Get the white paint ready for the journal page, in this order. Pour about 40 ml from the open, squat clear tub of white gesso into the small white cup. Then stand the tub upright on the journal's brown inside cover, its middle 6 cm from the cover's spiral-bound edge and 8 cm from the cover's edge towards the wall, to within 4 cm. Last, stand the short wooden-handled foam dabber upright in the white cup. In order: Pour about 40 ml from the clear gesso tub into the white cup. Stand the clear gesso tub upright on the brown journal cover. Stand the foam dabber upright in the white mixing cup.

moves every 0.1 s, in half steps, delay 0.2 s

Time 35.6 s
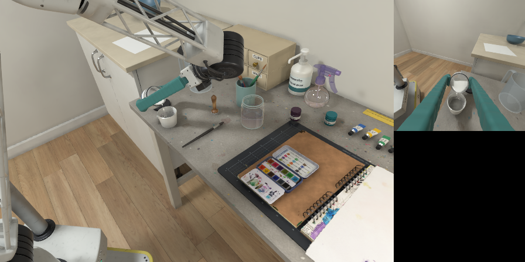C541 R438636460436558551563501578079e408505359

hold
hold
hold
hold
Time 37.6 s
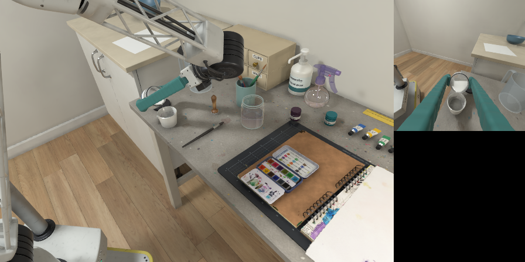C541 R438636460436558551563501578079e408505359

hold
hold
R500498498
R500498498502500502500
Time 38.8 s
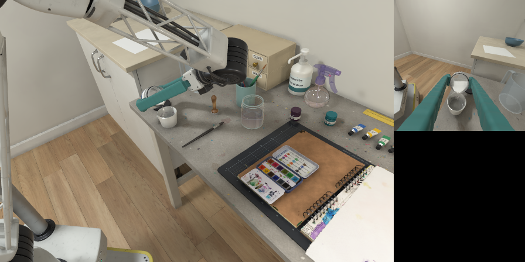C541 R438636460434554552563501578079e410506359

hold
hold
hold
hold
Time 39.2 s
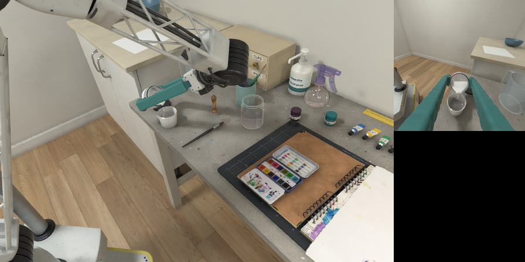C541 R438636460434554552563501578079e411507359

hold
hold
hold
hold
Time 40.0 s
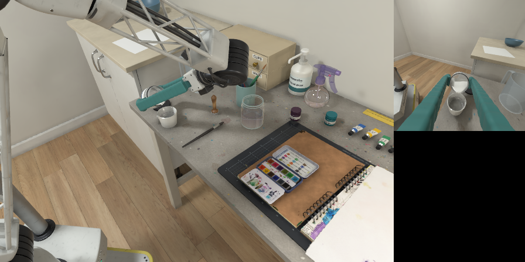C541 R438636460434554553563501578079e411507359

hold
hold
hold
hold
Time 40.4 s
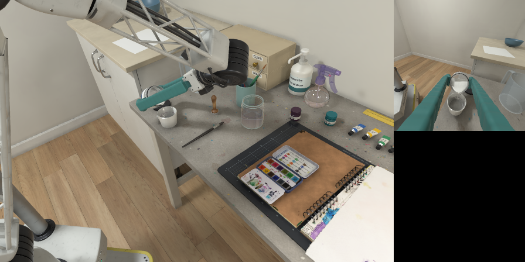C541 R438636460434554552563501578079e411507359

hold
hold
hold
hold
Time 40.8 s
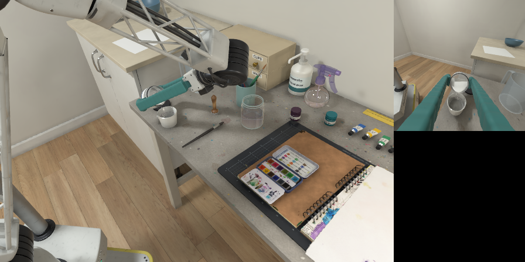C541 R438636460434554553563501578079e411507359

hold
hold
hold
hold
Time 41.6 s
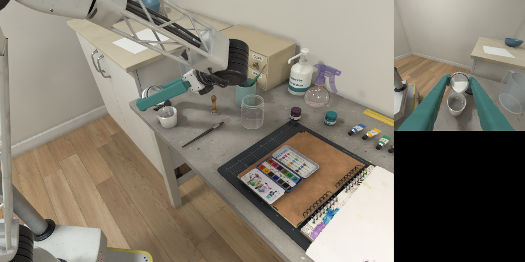C541 R438636460434554552563501578079e411507359

hold
hold
hold
hold
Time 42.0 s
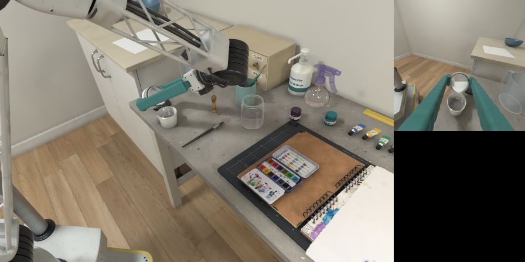C541 R438636460434554553563501578079e411507359

hold
hold
hold
hold
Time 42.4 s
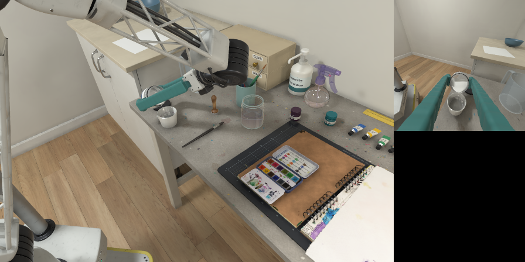C541 R438636460434554553563501578079e411507359

hold
hold
hold
hold
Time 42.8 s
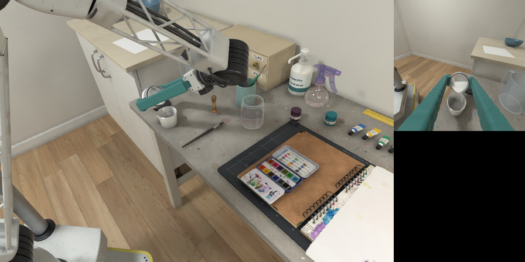C541 R438636460434554553563501578079e411507359

hold
hold
hold
hold
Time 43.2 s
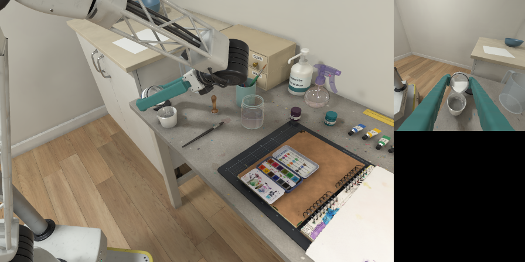C541 R438636460434554552563501578079e411507359

hold
hold
hold
hold
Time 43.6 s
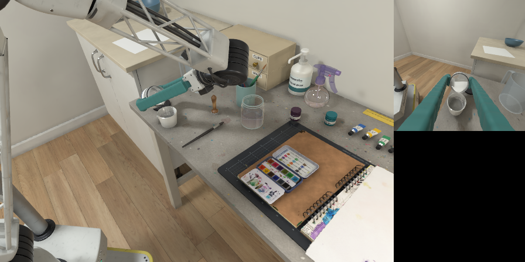C541 R438636460434554553563501578079e411507359

hold
hold
hold
hold
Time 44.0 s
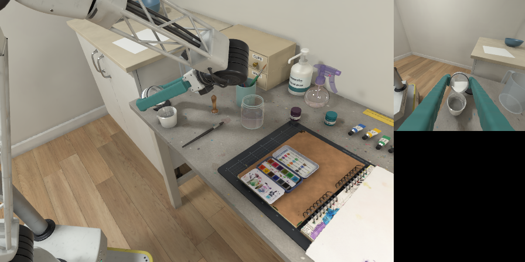C541 R438636460434554552563501578079e411507359

hold
hold
hold
hold
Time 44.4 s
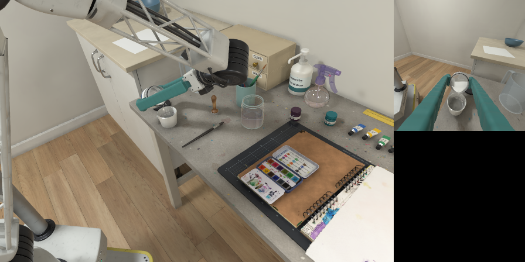C541 R438636460434554553563501578079e411507359

hold
hold
hold
hold
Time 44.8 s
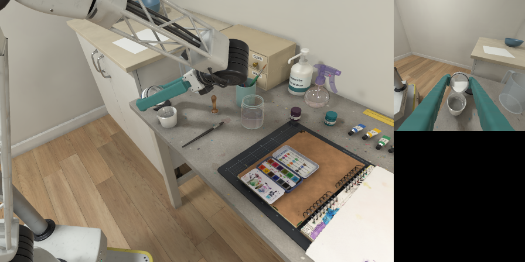C541 R438636460434554552563501578079e411507359

hold
hold
hold
R500500500500500498500
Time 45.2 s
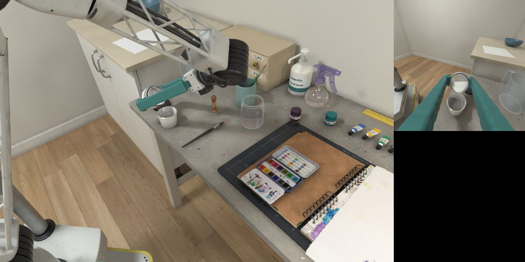C541 R438636460434554553563501578079e411507359

R500502500497500497500
R500502498494500493500
R500500498491500490500
R500500500491500486500
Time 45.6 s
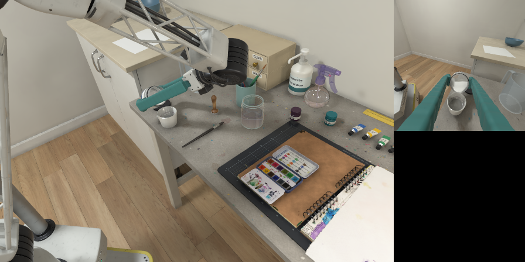C541 R438636460435555552563501578079e410506359

R500500500488500484500
R500498500488500484500
R502496500488500482500
R502496498488500484500
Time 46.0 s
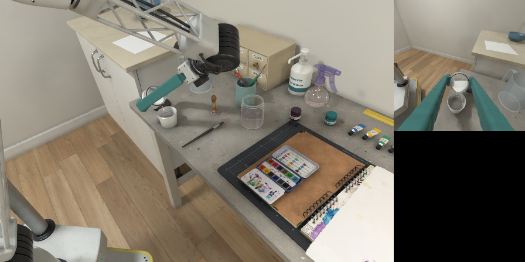C541 R438637460439564548563501578079e403504358

R500496498489502486500
R502496498491502488500
R500496500491500490500
R500498500494500493500
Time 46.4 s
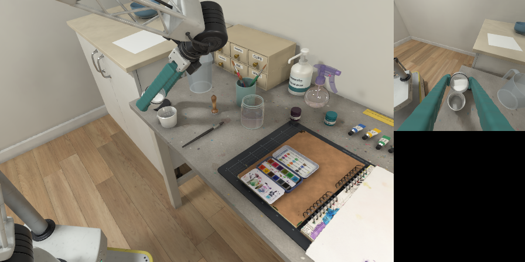C541 R438636460447574542563501578079e395500357

R500498500497500497500
R500498498500500498500
hold
hold
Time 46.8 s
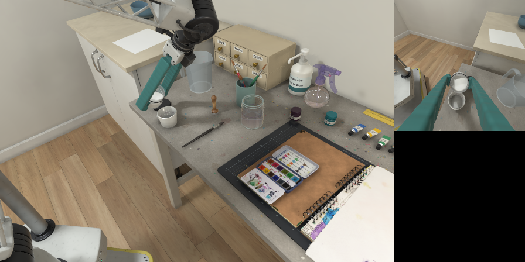C541 R438636460451578539563501578079e390499357

hold
hold
hold
hold
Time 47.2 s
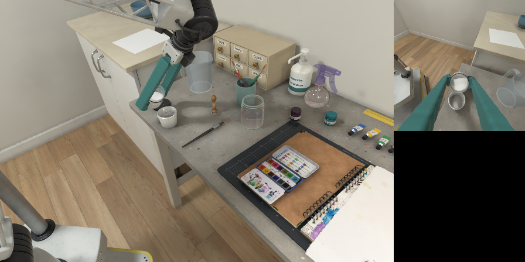C541 R438636460452579539563501578079e390499356

hold
hold
hold
hold
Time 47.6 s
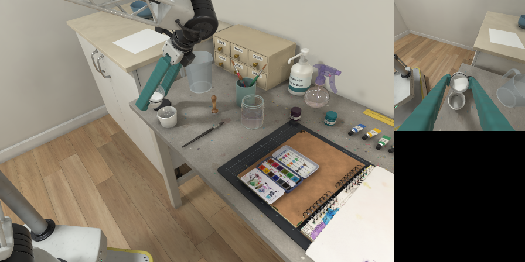C541 R438636460452579538563501578079e390499356

hold
hold
hold
hold
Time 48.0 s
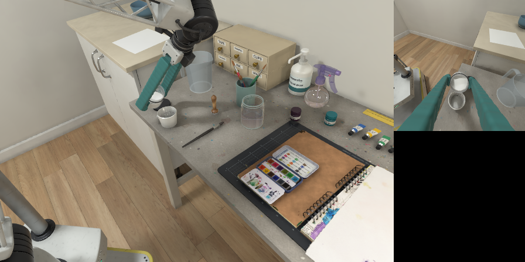C541 R438636460452579538563501578079e390499356

hold
hold
hold
hold
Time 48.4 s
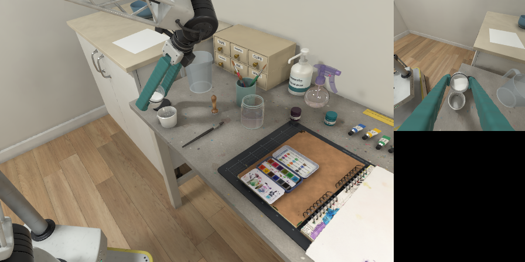C541 R438636460452579538563501578079e390499356

hold
hold
hold
hold
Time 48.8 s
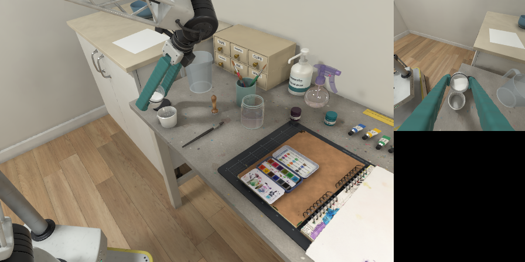C541 R438636460452579538563501578079e390499356

R502496500
R505494497
R508488492
R512484489
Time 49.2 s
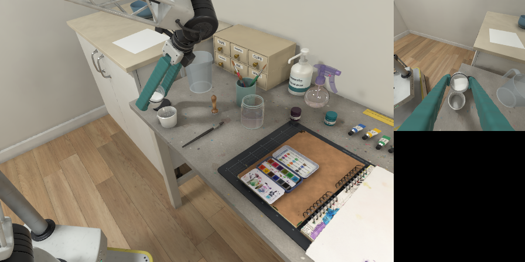C541 R438635460452579539563501578079e390499356

R517480484
R520478479
R526478471498500500500
R532478468498500498500
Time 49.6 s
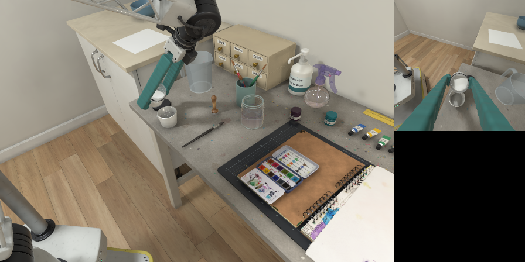C541 R441633458452579539563500578079e390499355

R537480463495500497500
R540482458494500493500
R548484456492498492500
R553484453491498490500
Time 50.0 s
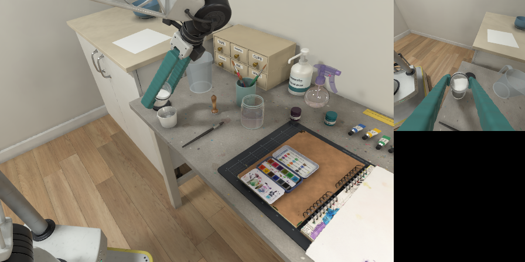C541 R447628451453580538563501577079e391499353

R556486450489500488500
R558488450486500485500
R561492445483500481500
R565494442483500479500
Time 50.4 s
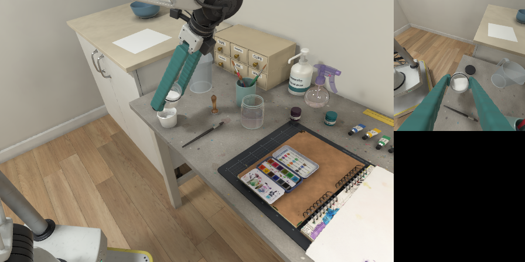C541 R458625441458584534563500578079e392499351

R567494442483500479500
R571496443481500478500
R573496442480500476500
R575496440480500474500
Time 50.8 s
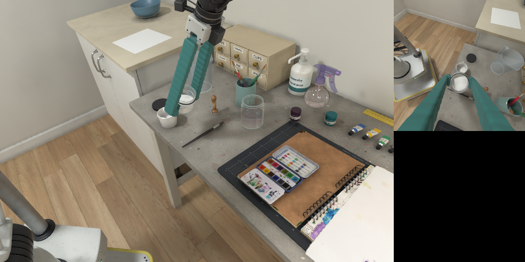C541 R471624430469592524563501577079e390498350

R579498441480500474500
R582500445480500476500
R584502446483500479500
R586504446483500481500
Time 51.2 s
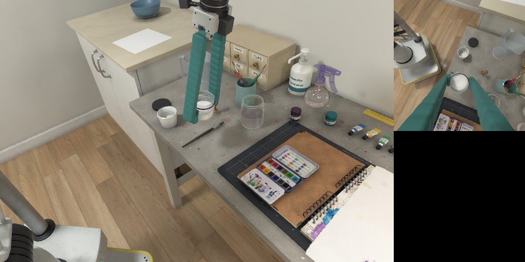C541 R487623417484598512563501577079e389498349

R587506448486500485500
R589506451491500488500
R589508451
R591506451497500495500
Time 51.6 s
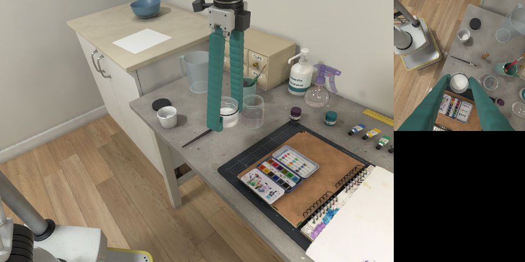C541 R505624406496600502564501577079e394499350

R592510453
R590510455
R589512459
R588510464
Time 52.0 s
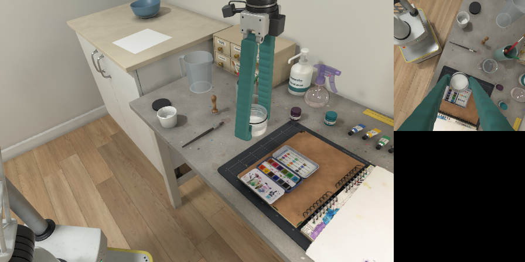C541 R524626396498600501564501577079e406503351

R587510466
R585510468
R583512469
R580512472
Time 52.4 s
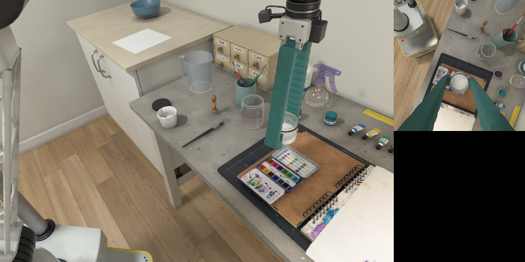C541 R542628388498600500564501577079e422510351

R575514477
R570518484
R563520488
R559520489
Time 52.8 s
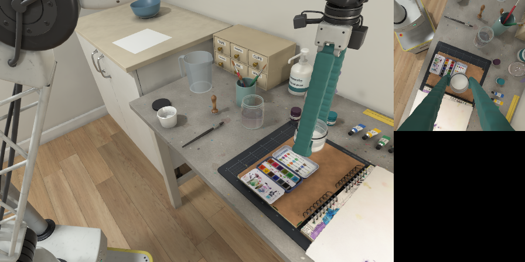C541 R560630383498600500564501577079e436518351

R553522490
R547524491
R538524494
R528526496
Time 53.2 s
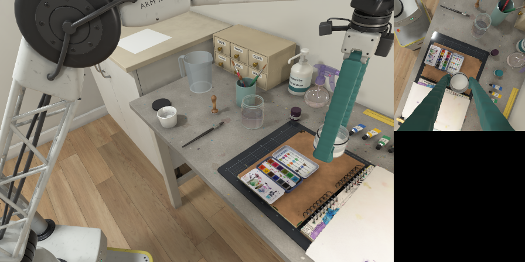C541 R572635380498600500564501577079e448526351

R518524498
R510522498
R504518499
R500510500
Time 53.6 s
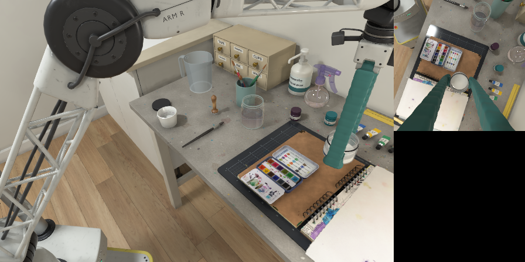C541 R579641379499600500564501577079e454530352

hold
hold
hold
R498496500
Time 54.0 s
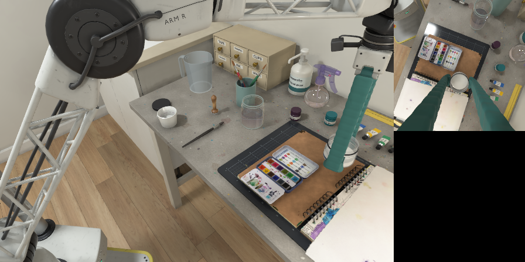C541 R579643379499600500564501577079e454531352

R496490501
R492482500
R488478501
R480472501
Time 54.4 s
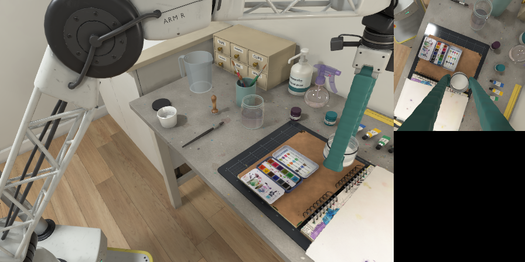C541 R579642379499600500564501577079e453530352

R470470503
R458468505
R449470510
R439474512
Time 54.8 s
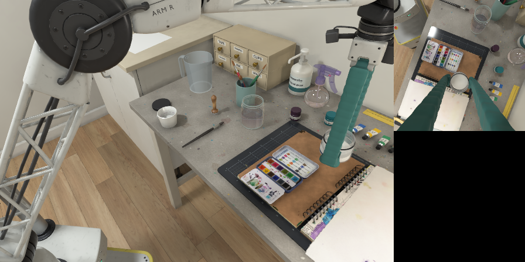C541 R575637380500600500564500577079e449527351

R433478513
R428480518
R423482524
R418480527
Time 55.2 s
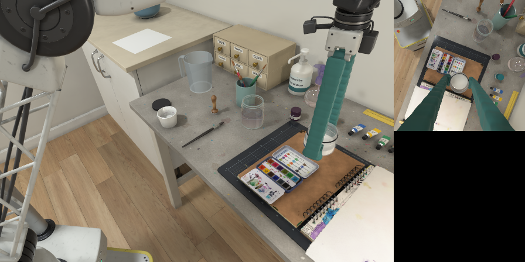C541 R562632382500600499564500577079e437519351

R414482528
R407482531
R404486536
R403486543
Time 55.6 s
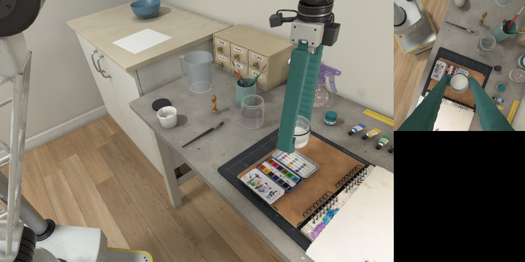C541 R545629387501600499564500577079e422510351

R403488544
R402488549
R403490551503500505500
R403490553506500509500
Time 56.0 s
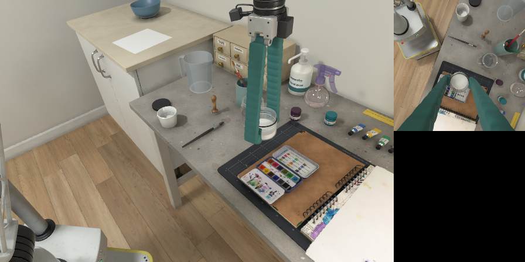C541 R525626396501600499564500577079e405503351

R404488555509500512500
R407488558514500517500
R409490560517500521500
R411494561518500525500
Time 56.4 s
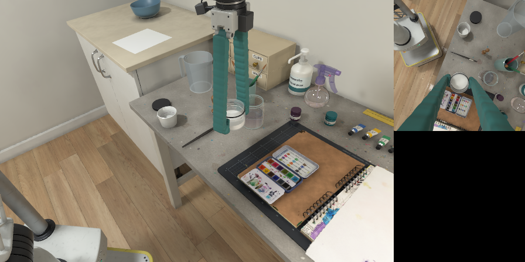C541 R505624407498600501564501577079e392499350

R413496561520500526500
R414498563520500526500
R416500562522500526500
R420502561522500526500
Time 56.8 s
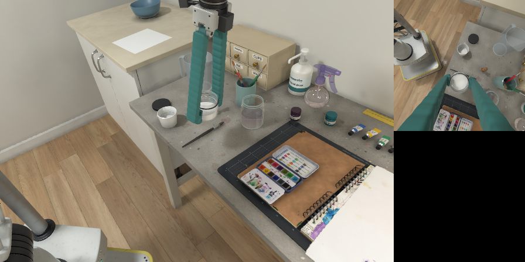C541 R486623419484598512563501577079e389498350

R425504560522500526500
R430504563520500524500
R430506563517500523500
R434506562517500519500
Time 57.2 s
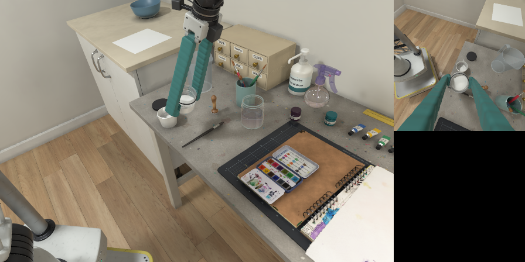C541 R468624432469592525563501577079e389498350

R439508557514500517500
R446514551511500514500
R449518548510500510500
R455520545508500508500
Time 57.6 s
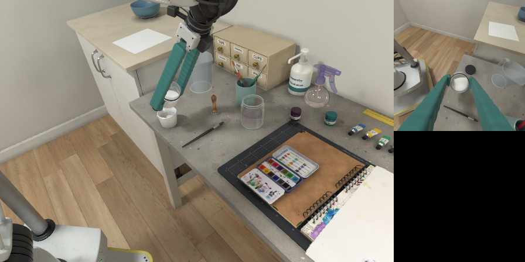C541 R454625445457584533563501578079e390498352

R458520542
R467522536505500503500
R472522529
R478522519502502502500
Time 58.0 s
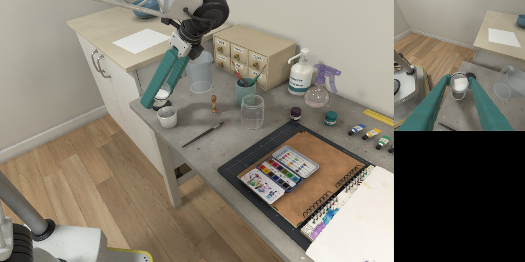C541 R444630454452580537563502578079e391499355

R485518514
R490512510
R495508507
hold
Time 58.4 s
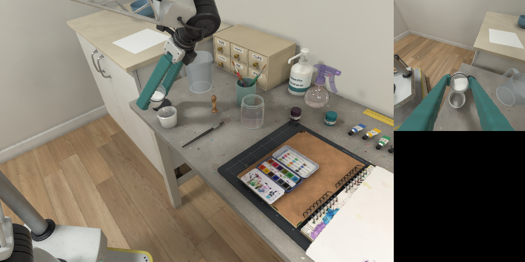C541 R439635459451579538563501578079e390499356

hold
hold
hold
hold
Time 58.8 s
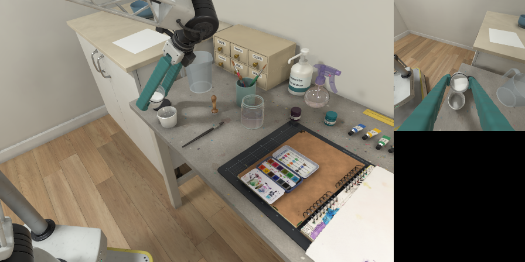C541 R438636460452579538563501578079e390499357

hold
hold
hold
R500500500503500503500
